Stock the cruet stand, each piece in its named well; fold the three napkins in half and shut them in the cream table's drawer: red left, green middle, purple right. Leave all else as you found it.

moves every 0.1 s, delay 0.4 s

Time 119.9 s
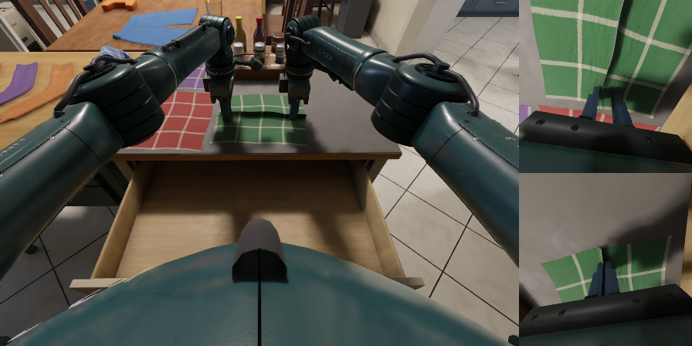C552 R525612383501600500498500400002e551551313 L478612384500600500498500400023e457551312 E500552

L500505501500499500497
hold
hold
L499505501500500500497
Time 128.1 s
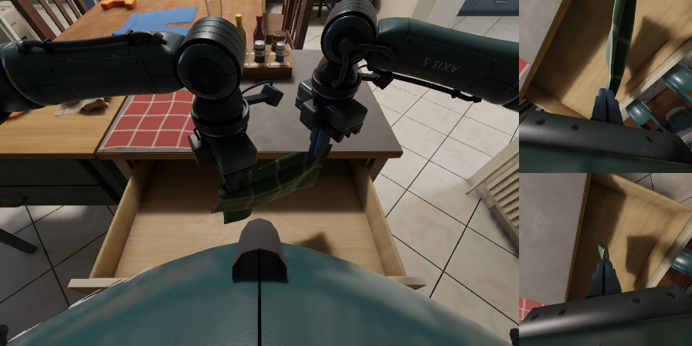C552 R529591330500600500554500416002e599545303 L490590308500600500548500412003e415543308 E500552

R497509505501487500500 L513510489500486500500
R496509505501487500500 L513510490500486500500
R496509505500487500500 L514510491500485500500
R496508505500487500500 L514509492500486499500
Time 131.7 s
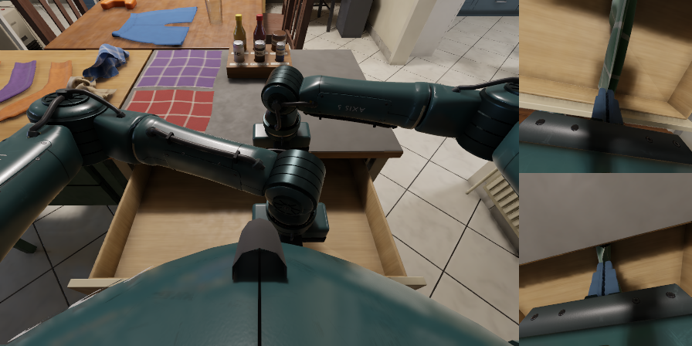C552 R512616339504600504600496499002e580555310 L513617292504600503600496500002e439559311 E500552

R490509501502500496500 L490510500501501496500
R490510501502500496500 L490509500501501496500
R490510501502500496500 L490509500501500496500
R490509501502500496500 L490509500501500496500
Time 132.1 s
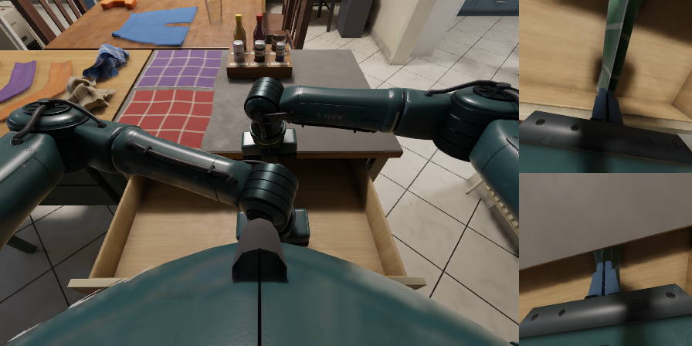C552 R508621339510599505600490500002e573557311 L508621292510599506600490500002e431562309 E500552

R490509500501500496500 L490510499501500496500
R490509500501501495500 L489510500501500495500
R489509501501501495500 L490509500501501495500
R489509501501500495500 L490509500500501495500
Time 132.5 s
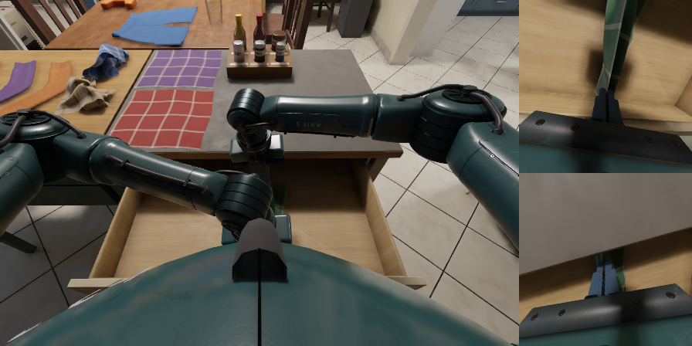C552 R504625340516598508599484499002e565558312 L504625292516598508599484499002e423564307 E500552

R490508500501500495500 L490508500500500495500
R490509500501500495500 L490508500500500494500
R490509500501501495500 L490509500500501494500
R490508501501501495500 L490509500500501495500e481499488
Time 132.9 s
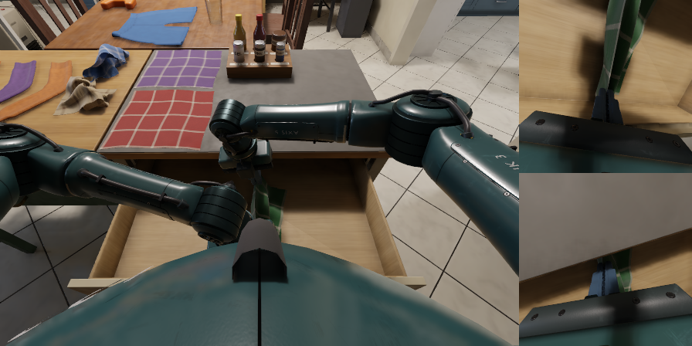C552 R499629339523597509597477498002e556560312 L500630292523597509597477498002e414567303 E500552

R489509501500500495500 L489508500501500495500e481498488
R489511500499499493500 L488508500500500495500
R488514498497498492500 L488507500499501495500
R487516498496498491500 L487506500499501496500
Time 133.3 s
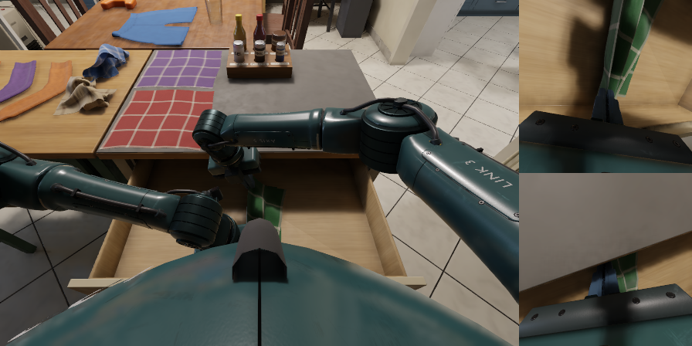C552 R495633340530595510595470497002e547561310 L495634293531595509595469497002e405568297 E500552

R488517497494498490500 L488506499499500497500
R489517497492497489500 L489505499499500497500
R491505500498499494500 L491501499
R495500501 L494500499500501499500
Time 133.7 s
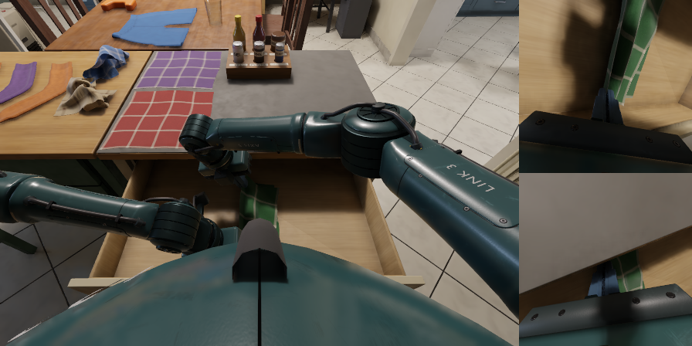C552 R489633341532594514595468492002e539562309 L490637294538592510593463496002e396568292 E500552

hold
L499501501500500499500
hold
hold
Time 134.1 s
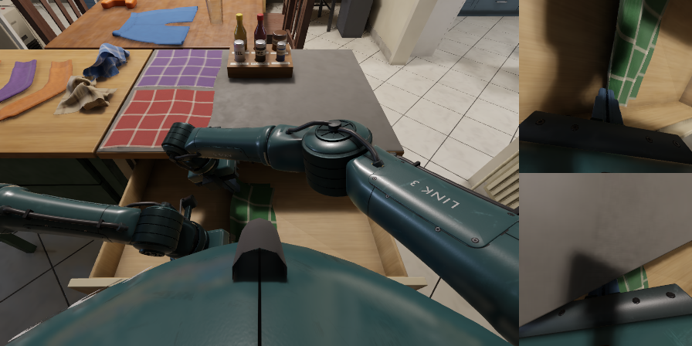C552 R485638339542590510591458496002e527565303 L486638293541591510591459496002e391567286 E500552

hold
hold
R499499501500501500528 L499500500500500500528
R498499501 L498499500
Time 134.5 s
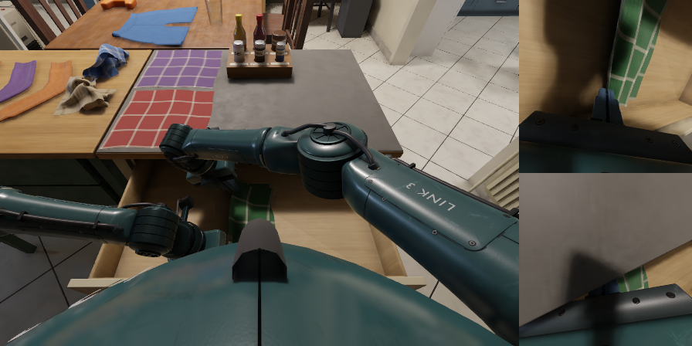C552 R484638339542590510591459496002e526565302 L485639293542590510591458496002e390566285 E500552

R497499501 L497499500
R497499501 L497499500
R497499501 L498499500
R498499501 L498500500
R499499501
